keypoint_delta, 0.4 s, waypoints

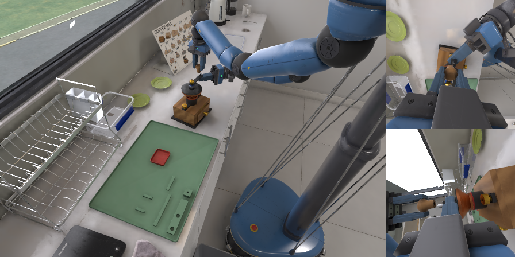R 43 701 1048, -93 0 -37, 0 100 0, 0. L 33 629 1046, 0 100 0, 84 0 -54, 30. Base. Camera 1737, 1 71 70, 100 -1 0

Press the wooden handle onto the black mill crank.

R500500500 L510504502474501517525501485
